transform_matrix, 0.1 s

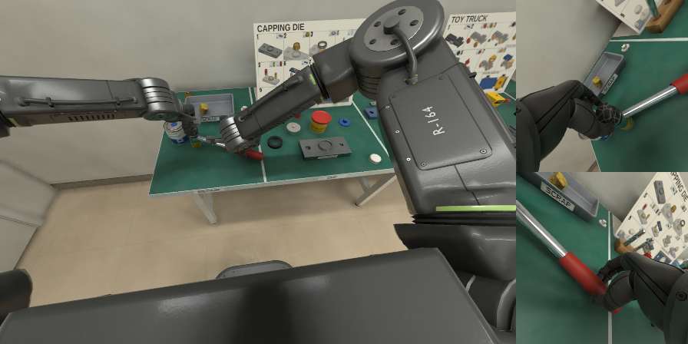R 514 -21 31, 0 0 -100, 94 -35 0, 23, tips 13 21 104, 20 57 105, 6 57 105, -9 36 47, -18 35 42. L 576 152 97, 6 13 -99, -98 21 -3, 18, tips 11 -19 104, 12 -61 105, 6 -38 53, -8 -36 47, -18 -35 43. Base. Camera 123 -8 493, 54 -7 -84, -13 -99 0
right matrix: 0.354 0.935 0.002 0.514 0.935 -0.354 -0.003 -0.021 -0.002 0.003 -1.000 0.031; gripper: 0.023; thumb: 0.013 0.021 0.104; index: 0.020 0.057 0.105; middle: 0.006 0.057 0.105; ring: -0.009 0.036 0.047; little: -0.018 0.035 0.042
left matrix: -0.200 -0.978 0.063 0.576 -0.970 0.207 0.131 0.152 -0.141 -0.034 -0.989 0.097; gripper: 0.018; thumb: 0.011 -0.019 0.104; index: 0.012 -0.061 0.105; middle: 0.006 -0.038 0.053; ring: -0.008 -0.036 0.047; little: -0.018 -0.035 0.043
base: 0.000 0.000 0.000

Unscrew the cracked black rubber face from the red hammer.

right matrix: 0.355 0.935 0.003 0.515 0.935 -0.355 -0.002 -0.020 -0.001 0.004 -1.000 0.029; gripper: 0.008; thumb: 0.016 0.038 0.099; index: 0.019 0.049 0.103; middle: 0.005 0.048 0.102; ring: -0.009 0.036 0.046
left matrix: -0.202 -0.978 0.061 0.576 -0.969 0.208 0.134 0.151 -0.144 -0.032 -0.989 0.097; index: 0.012 -0.062 0.105; middle: 0.006 -0.037 0.053
